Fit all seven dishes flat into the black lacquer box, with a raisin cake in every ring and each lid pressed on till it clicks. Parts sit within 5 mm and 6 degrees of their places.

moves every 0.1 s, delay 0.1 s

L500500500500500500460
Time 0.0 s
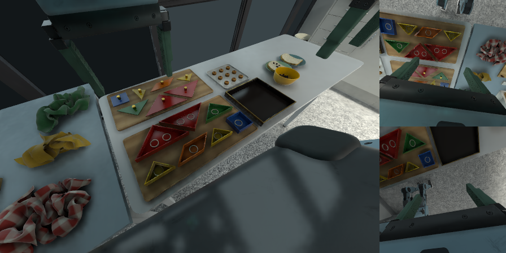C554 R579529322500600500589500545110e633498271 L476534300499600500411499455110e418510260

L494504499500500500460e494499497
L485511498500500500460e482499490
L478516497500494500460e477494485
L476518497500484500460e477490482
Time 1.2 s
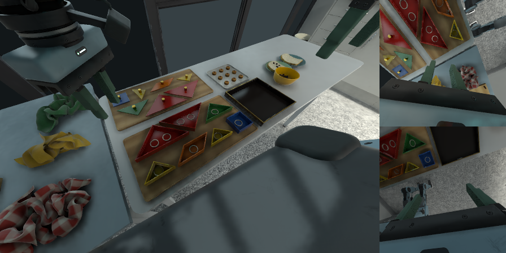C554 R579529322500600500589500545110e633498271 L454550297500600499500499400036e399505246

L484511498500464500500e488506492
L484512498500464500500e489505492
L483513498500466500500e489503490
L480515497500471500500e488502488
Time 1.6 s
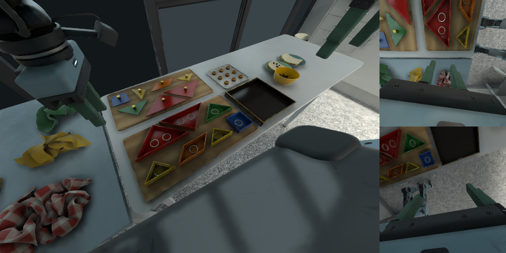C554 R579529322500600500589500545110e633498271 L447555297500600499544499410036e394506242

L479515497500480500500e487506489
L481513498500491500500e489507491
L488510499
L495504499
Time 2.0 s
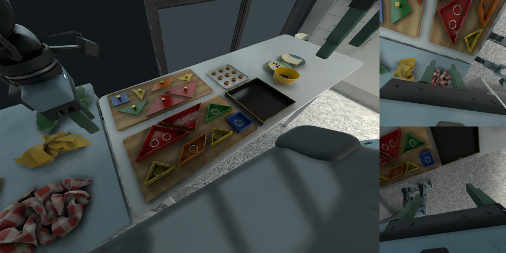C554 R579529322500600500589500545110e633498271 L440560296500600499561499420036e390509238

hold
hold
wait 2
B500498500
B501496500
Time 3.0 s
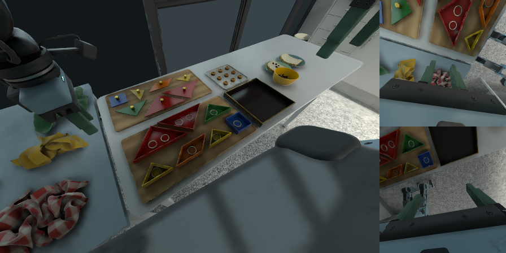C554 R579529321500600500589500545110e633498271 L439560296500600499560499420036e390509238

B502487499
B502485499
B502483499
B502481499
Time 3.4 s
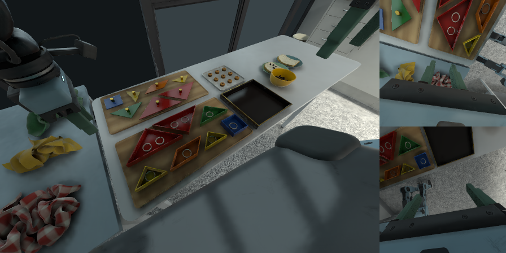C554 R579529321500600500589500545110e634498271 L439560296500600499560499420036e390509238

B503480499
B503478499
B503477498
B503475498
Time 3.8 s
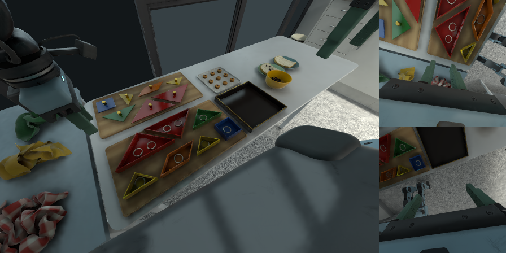C554 R579529321500600500589500545110e634498271 L439560296500600499560499420036e391509238

B504474498
B504472499
B504470498
B504469498
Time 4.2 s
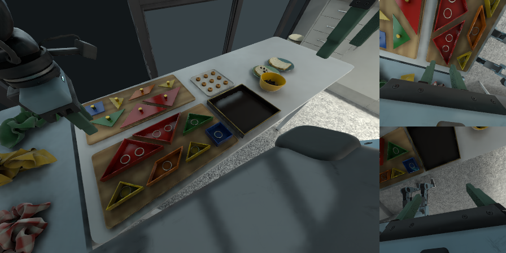C554 R579529321500600500589500545110e633498271 L439560296500600499560499420036e390509237

B504468498
B504467498
B504466498
B505465498
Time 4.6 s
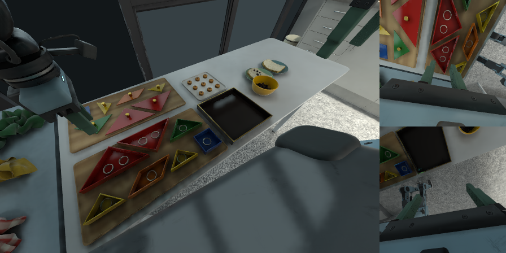C554 R579529321500600500589500545110e634498272 L439560296500600499560499420036e391509238

B505464497
B505463497
B505462498
B505461498
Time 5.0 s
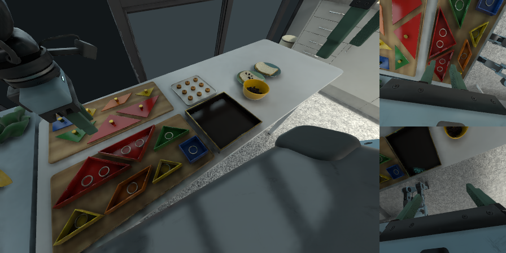C554 R579529321500600500589500545110e634498272 L439560296500600499560499420036e391509239

B505461497
B505460497
B505460498
B505460498
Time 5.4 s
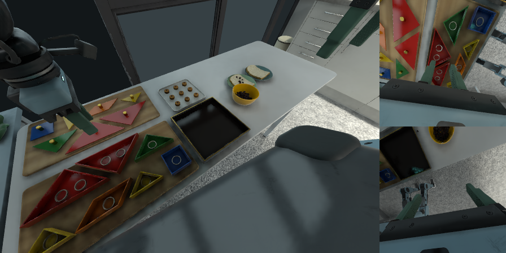C554 R579529321500600500589500545110e634498272 L439560296500600499560499420036e391509239

B505459497
B505459497
B506459497
B506459497
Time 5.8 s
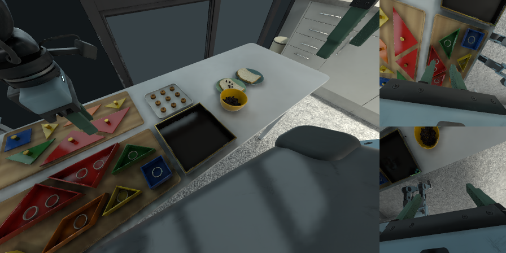C554 R579529322500600500589500545110e634498272 L439560296500600499560499420036e391509239

B505460498
B505460498
B505459497
B505460497
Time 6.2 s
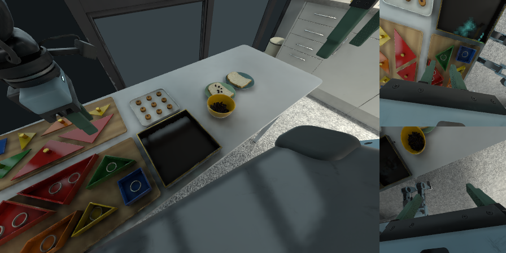C554 R579529322500600500589500545110e633498271 L439560296500600500560499420036e389509238

B505461498
B505461498
B505461497
B505462497
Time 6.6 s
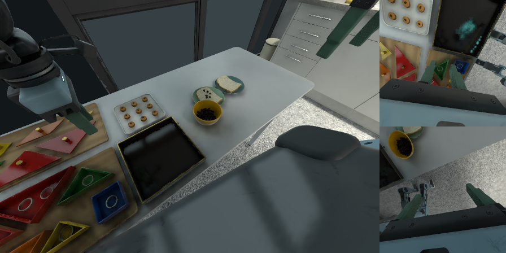C554 R579529321500600500589500545110e633498271 L439560296500600499560499420036e389509237

B505463498
B505465498
B505466498
B504466498
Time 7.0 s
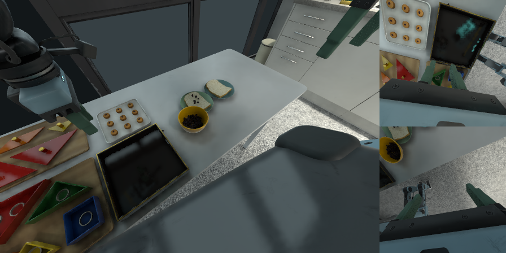C554 R579529322500600500589500545110e633498271 L439560295500600499560499420036e389509237

B504467498
B504468497
B504469498
B504471498
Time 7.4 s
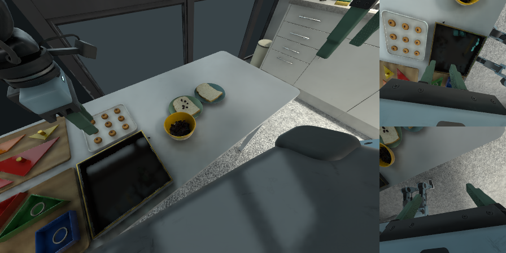C554 R579529322500600500589500545110e634498272 L439560295500600499560499420036e391509238

B504472498
B503474498
B503475499
B503477499
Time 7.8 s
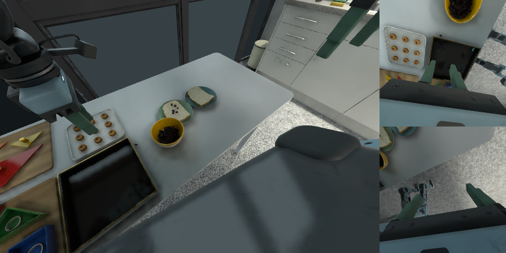C554 R579529322500600500589500545110e632498271 L439560295500600499560499420036e389509237

B503478499
B503480498
B502481498
B502483499
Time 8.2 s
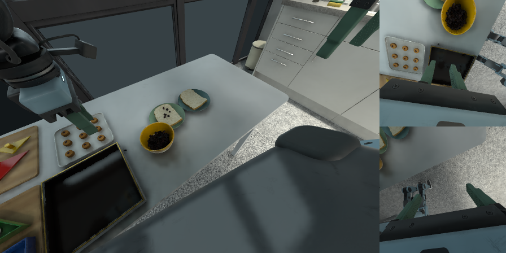C554 R579529322500600500589500545110e633498271 L439560295500600499560499420036e390509238

B502485500
B502487499
B502489499
B501491499
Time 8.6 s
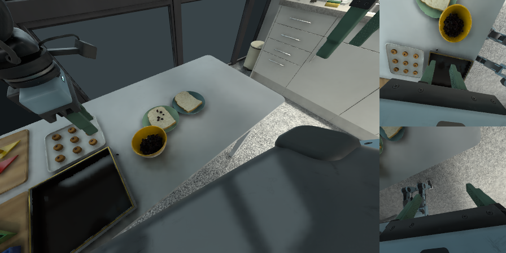C554 R579529322500600500589500545110e633498271 L439560295500600499560499420036e389509237

B501493500
B501494500
hold
B500498500
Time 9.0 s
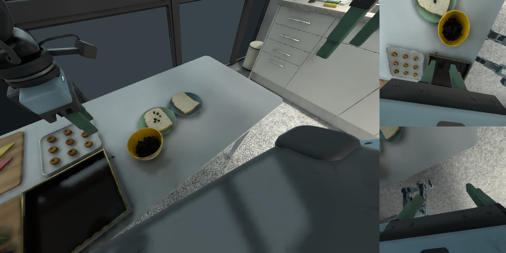C554 R579529321500600500589500545110e632498270 L439560295500600499560499420036e389509237

hold
hold
hold
L491505499
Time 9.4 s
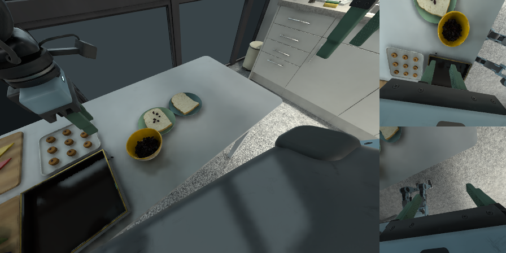C554 R579529322500600500589500545110e633498271 L439560296500600499560499420036e389509237

L481512498
L469519496
L461523495
L458525495
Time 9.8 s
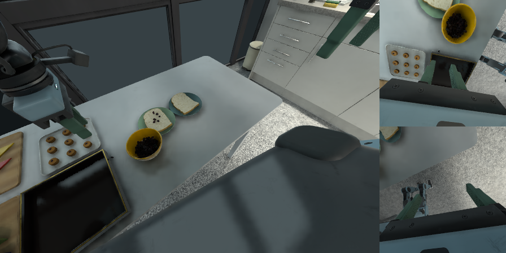C554 R579529322500600500589500545110e633498271 L427567294500600499560499420036e383514231

L457525496
L457525496e485513478
L457526495
L457526495
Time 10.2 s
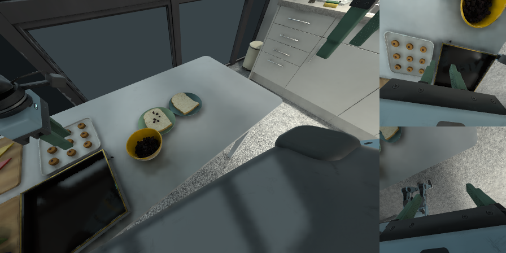C554 R579529322500600500589500545110e633498271 L411577292500600499560499420036e376521222

L457526495
L457525495
L458525495
L462525496
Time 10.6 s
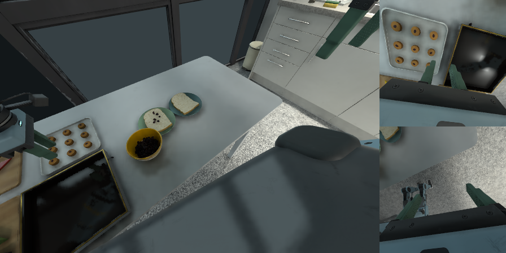C554 R579530322500600500589500545110e633498271 L392589290500600499560499420036e372528215

L468524497e497507493
L478521498e498507495
L489516499e499505498
L496509499e499505498
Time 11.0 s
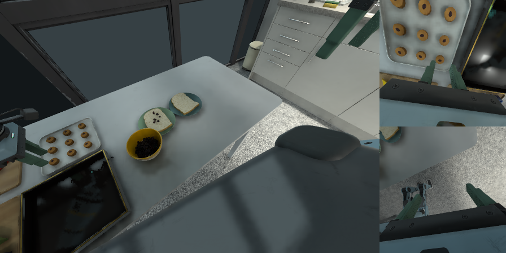C554 R579529322500600500589500545110e633498271 L380599288500600499560499420036e371532213

Le500500500
hold
hold
L498508501500500500504
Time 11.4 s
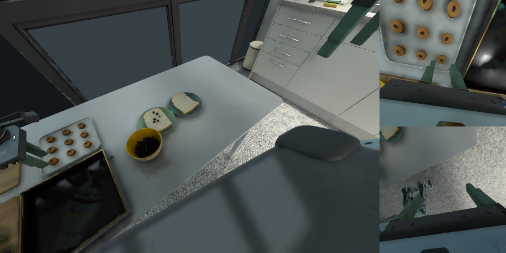C554 R579529321500600500589500545110e633498271 L379599288500600499560499420036e371532213

L496513502
L497515501
L499513501
L499509500
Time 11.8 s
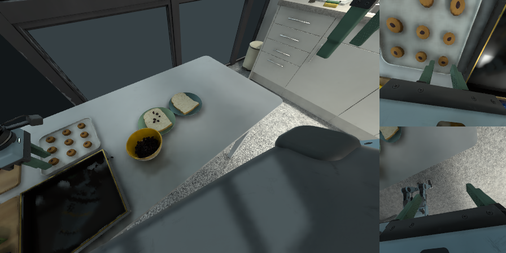C554 R579529321500600500589500545110e633498271 L378605289500600499560499420040e372534214

hold
hold
hold
L501499500500500500483
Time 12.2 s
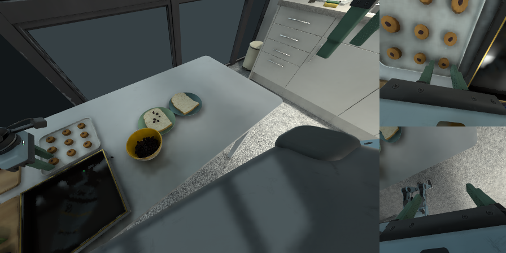C554 R579529321500600500589500545110e633498271 L378606289500600499560499420040e371535214

hold
L500500500
hold
L500498500
L500488500
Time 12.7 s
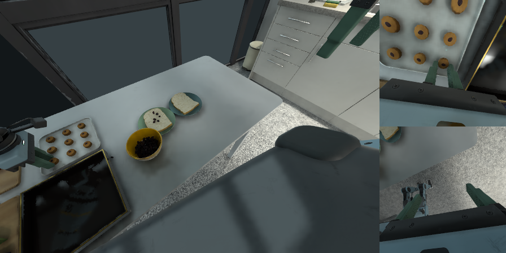C554 R579529321500600500589500545110e633498271 L378606289500600499560499420024e371534214

L499476498
L493471488500498500500
L487473476500495500500
L480483463500490500500
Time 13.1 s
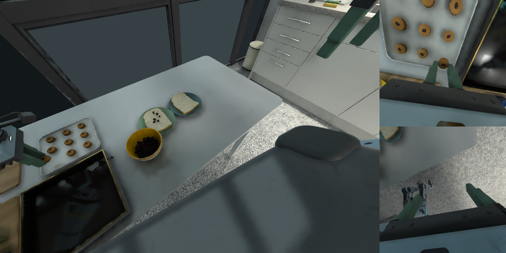C554 R579529321500600500589500545110e632498271 L375595283500600500563500422024e370531207

L476493454500486500500
L474499450500482500500
L474499450500480500500e498504450
L475499450499480500500e501505452
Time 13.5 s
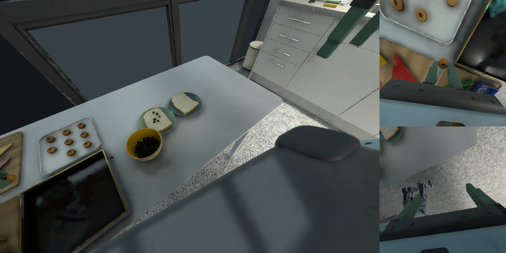C554 R579529321500600500589500545110e633498271 L366593265500600500578500437024e368532186

L474500450499480500500e504507453
L474501450500480500500e507509454
L474500450500480500500
L474500450499479500500
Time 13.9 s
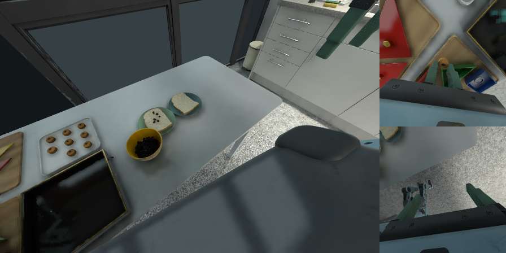C554 R579529322500600500589500545110e633498271 L353593241501600500595500467024e371536166

L474499451499479500500
L474499451500480501500
L474500450500480501500
L474500450499480500500e516511473
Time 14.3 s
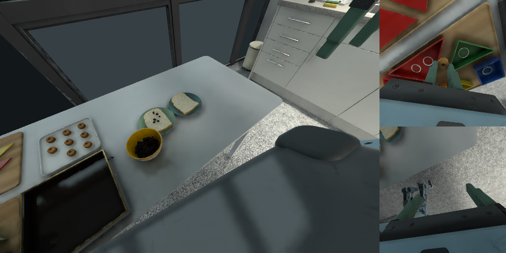C554 R579529322500600500589500545110e633498271 L342593219500600501600500498024e377540150

L474500450499480500500e514511477
L474499450500480500500e513509480
L474499450500480500500e513508482
L474500450500480501500
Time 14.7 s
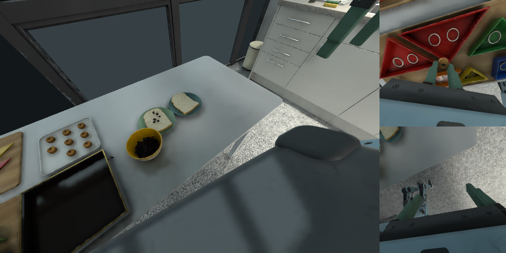C554 R579529322500600500589500545110e633498271 L331593197501600501596499528024e383544141

L474500450499480501500
L474500450499481500500
L474500450500483500500
L475501453500488501500e501501498
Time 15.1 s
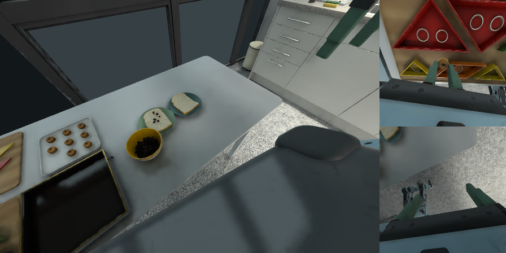C554 R579529322500600500589500545110e633498271 L320593175501600501584499554024e386545137

L478504458499492501500e500501500
L484508470e498500502
L490511483e498500502
L495508493e500503501
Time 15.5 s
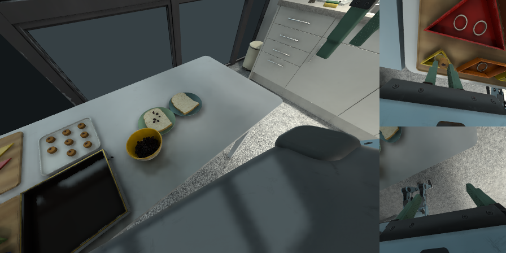C554 R579529321500600500589500545110e633498271 L314596162501600500580499560024e386545137

Le500501500
hold
hold
hold
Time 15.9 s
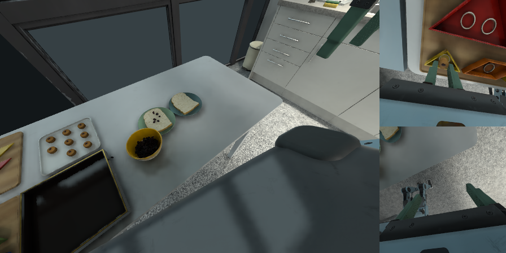C554 R579529321500600500589500545110e633498271 L313597161500600500580500560024e386545137

hold
L503505500
L506511499
L505514498
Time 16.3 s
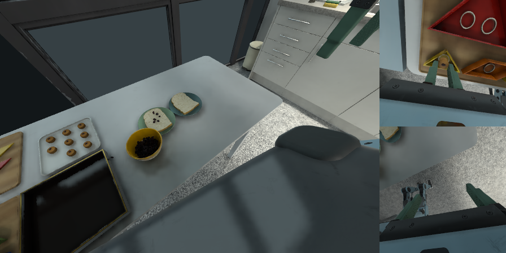C554 R579529321500600500589500545110e633498271 L314599161500600500580500560024e387545136

L502515499
L500513500
L500510500
L500505500
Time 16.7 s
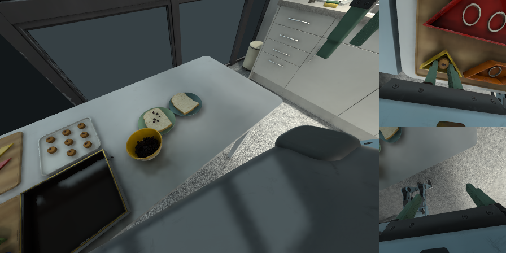C554 R579529321500600500589500545110e633498271 L314605161500600500580500560024e387546136

hold
hold
L500500500500500500504
hold
L500499500
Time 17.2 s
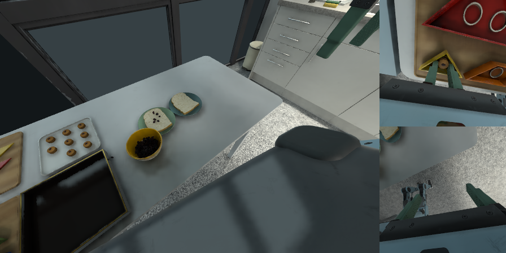C554 R579529321500600500589500545110e633498271 L314605161500600500580500560028e387546136

L500495500
L500492500
hold
L500498500
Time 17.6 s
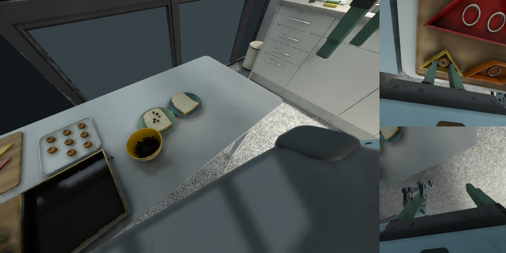C554 R579529321500600500589500545110e632498271 L314603161500600500580500560028e387545135

hold
hold
L500500500500500500496
hold
L500499501
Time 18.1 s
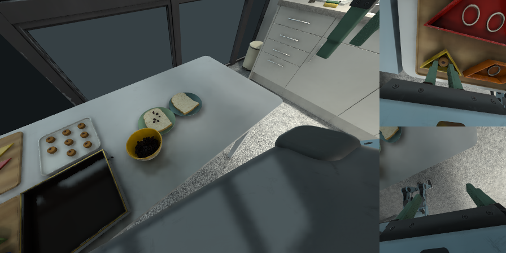C554 R579529321500600500589500545110e633498271 L314603161500600500580500560024e387545136

L501490503e501504500
L504481508
L510481522
L516486537
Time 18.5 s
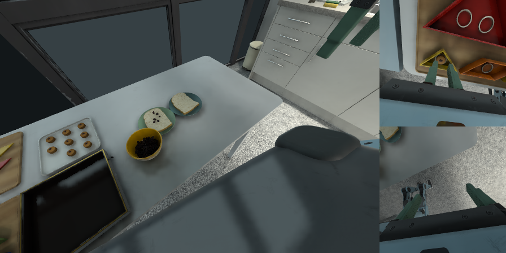C554 R579529321500600500589500545110e633498271 L317596168500600500580500560024e387546135

L519493546
L520499548
L520501549501500499500e492499510
L521501549e490500513
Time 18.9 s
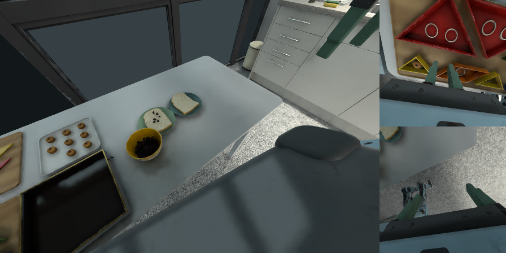C554 R579529321500600500589500545110e633498271 L326595189500600500580500560024e385544138

L521500549
L521500549
L521501549
L520500549
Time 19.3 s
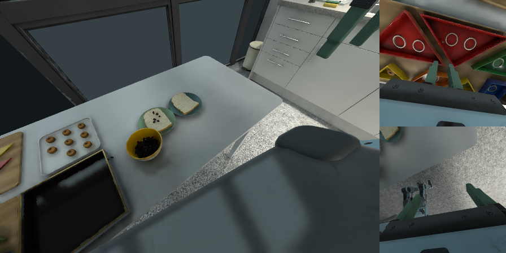C554 R579529321500600500589500545110e632498271 L334595207500600500580500560024e380542146

L520500548
L520500549
L521501549
L521500549
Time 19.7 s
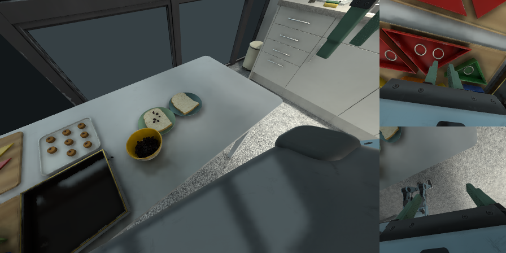C554 R579529321500600500589500545110e633498271 L342595229500600500580500560024e373538158

L521500548
Re500500500 L521500549501500499500e489488539
L520501549
L519499548
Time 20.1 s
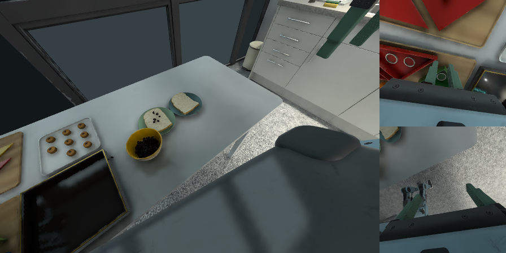C554 R579529321500600500589500545110e633498271 L351595250500600500580500560024e369533175

L521501549
L521501549
L521500549
L520500548
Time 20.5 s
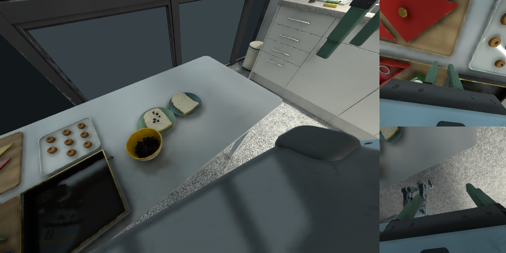C554 R579529321500600500589500545110e633498271 L360595271500600500580500560024e368531195

L520500549e507493548
L520501548
L519501545500500500500
L517505539
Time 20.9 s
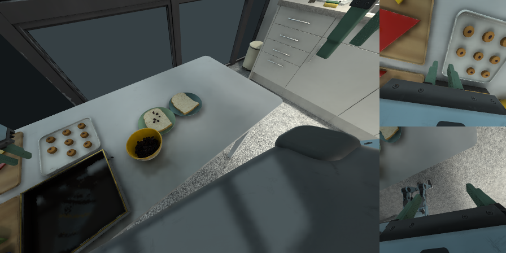C554 R579529321500600500589500545110e632498271 L369595292500600500580500560024e372530216

L512508528
L507511517
L502507507
hold
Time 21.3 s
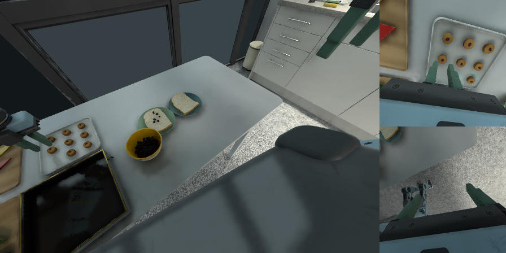C554 R579529321500600500589500545110e633498271 L372599301500600500580500560024e376532225

hold
hold
hold
L499505500500500500516
L498509500
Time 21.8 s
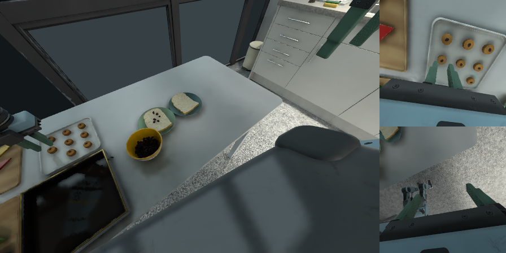C554 R579529322500600500589500545110e633498271 L372600301500600500580500560037e376532225

L498512501
L498512501
L499512500
L499510500
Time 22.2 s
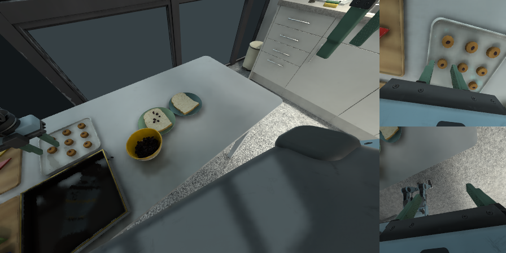C554 R579529322500600500589500545110e633498271 L371605301500600500580500560040e376534225

L500506500
L500502500
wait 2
L500500500500500500483
hold
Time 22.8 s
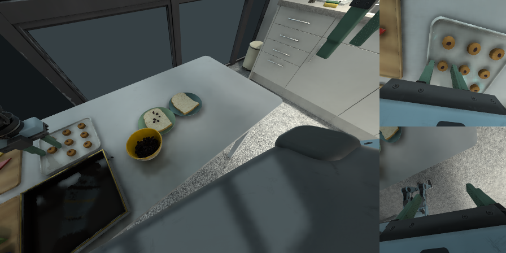C554 R579529322500600500589500545110e633498271 L371606301500600500580500560033e376535226

hold
L500500500500500500497
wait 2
L500494500500500500496
L500483500500500500508
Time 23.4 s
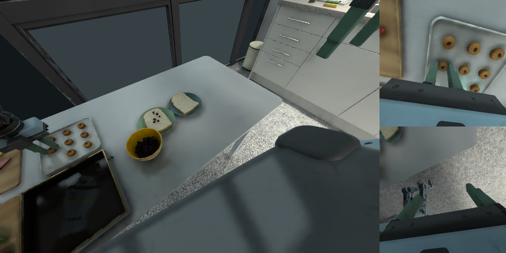C554 R579529322500600500589500545110e633498271 L371605301500600500580500560024e376535226

L497474495
L491471486
L484477475
L477487464
